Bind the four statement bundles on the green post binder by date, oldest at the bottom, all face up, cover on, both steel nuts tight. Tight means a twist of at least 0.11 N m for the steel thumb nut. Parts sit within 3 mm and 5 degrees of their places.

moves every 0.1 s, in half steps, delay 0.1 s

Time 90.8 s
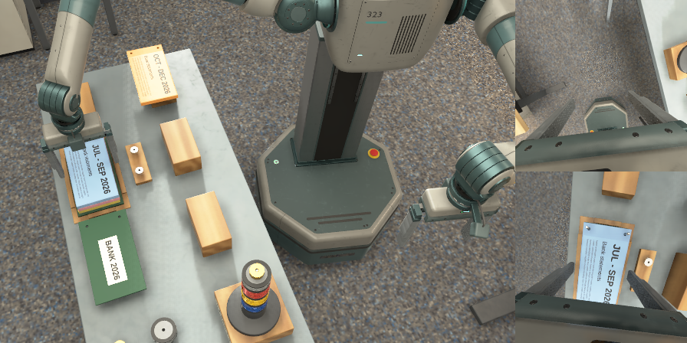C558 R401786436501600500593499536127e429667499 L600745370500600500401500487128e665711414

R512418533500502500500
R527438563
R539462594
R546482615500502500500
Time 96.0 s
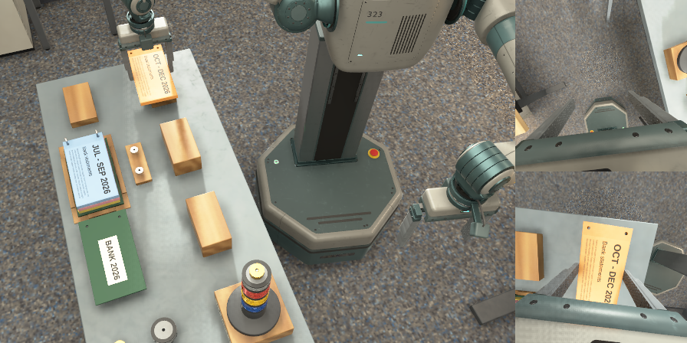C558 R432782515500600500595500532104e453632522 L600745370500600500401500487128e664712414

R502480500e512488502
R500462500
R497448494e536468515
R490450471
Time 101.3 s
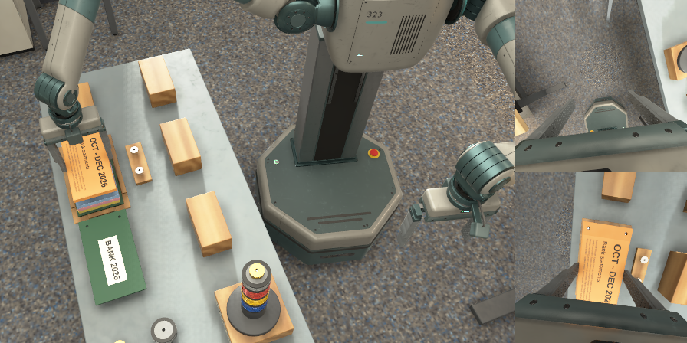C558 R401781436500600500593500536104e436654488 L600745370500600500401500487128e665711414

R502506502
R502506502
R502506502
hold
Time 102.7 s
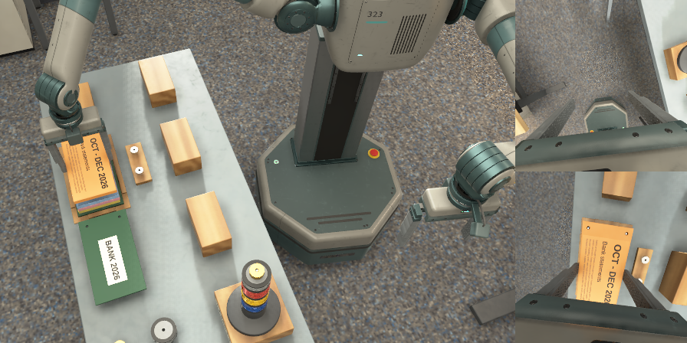C558 R401782436500600499593500536104e436655487 L600745370500600500401500487128e665711414

hold
R502496502
R502492500
hold
R502492500
hold
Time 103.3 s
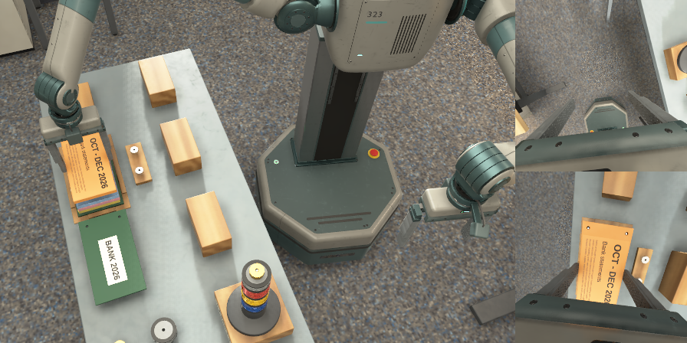C558 R401782436501600498593500536104e435655488 L600745370500600500401500487128e665711414

hold
hold
hold
R502496502
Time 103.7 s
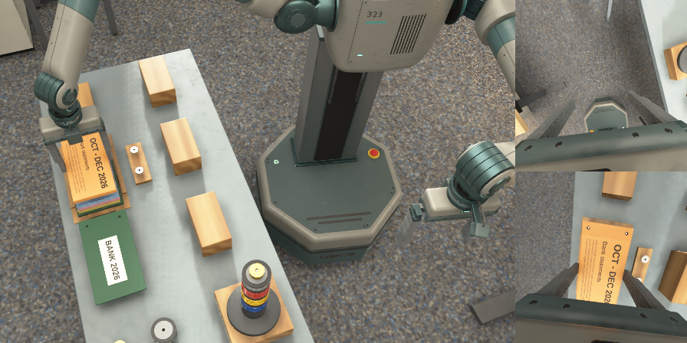C558 R401781436501600498593500536104e435654488 L600745370500600500401500487128e665711414

R502500502
R502502502
R502504502
R503504504
R503502504
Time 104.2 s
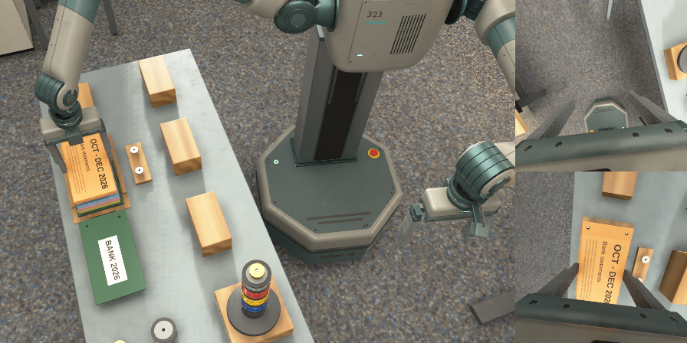C558 R401782435501600498593500536104e435655488 L600745370500600500401500487128e665711414

hold
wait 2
R500498502
R500502502
R500506502
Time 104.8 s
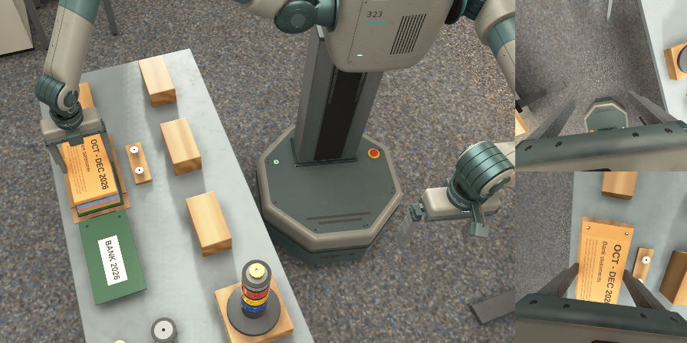C558 R401783436501600498593500536104e435655488 L600745370500600500401500487128e665711414

R500508502
R500510502
R500510502
hold
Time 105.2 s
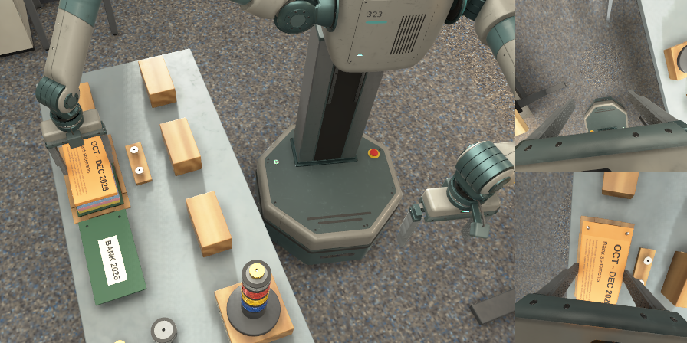C558 R401785436501600498593500536104e434657488 L600745370500600500401500487128e665711414

hold
hold
hold
R502500502502498500523
hold
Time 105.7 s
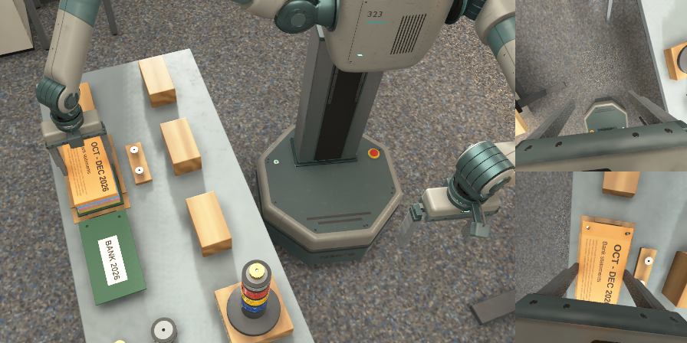C558 R401785435501600497593500536104e434657488 L600745370500600500401500487128e665711414

hold
R501496504
hold
hold
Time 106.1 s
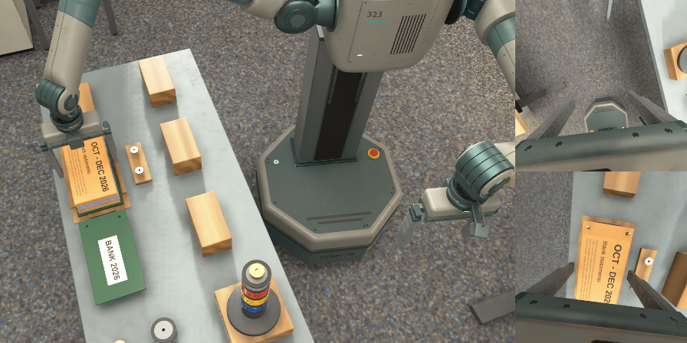C558 R401786435501600498593500536127e434658488 L600745370500600500401500487128e665711414

hold
hold
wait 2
R502488502
R502478500
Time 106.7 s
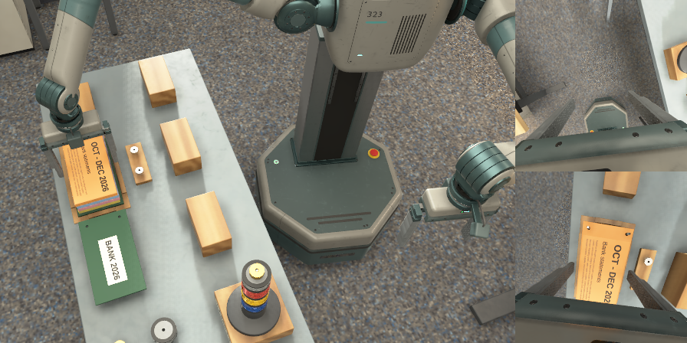C558 R401786436501600498593500536127e434658488 L600745370500600500401500487128e665711414

R503464494e509484495
R506454485
R517460459
R529474432
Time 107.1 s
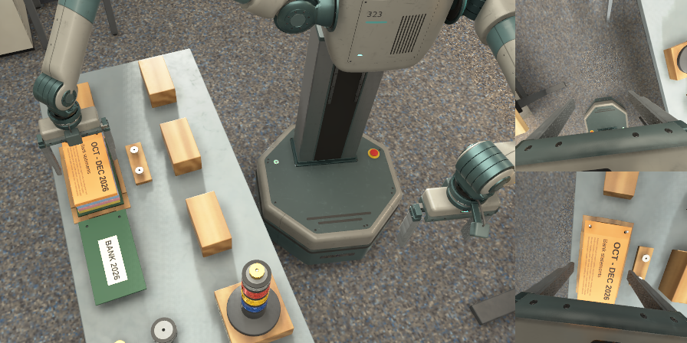C558 R401780434501600498593500536127e435655488 L600745370500600500401500487128e665711414

R540488406502502500500e509514432
R544496393
R548500389502500502500
R550502388e515528413
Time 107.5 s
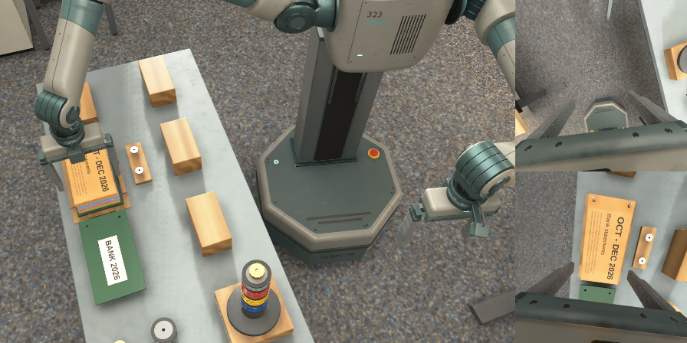C558 R407778419501600499593499536127e437655479 L600745370500600500401500487128e665712414

R550502388
R550502388e522530408
R548502389
R546502391500500500500
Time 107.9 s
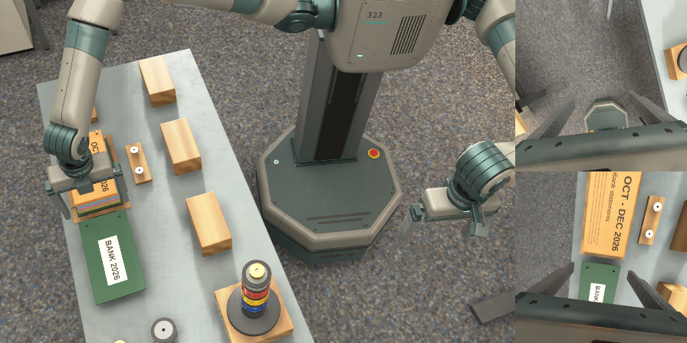C558 R414779400500600500593500536127e440659466 L600745370500600500401500487128e665712414

R544506391
R543510395
R534522419e517552433
R523534448
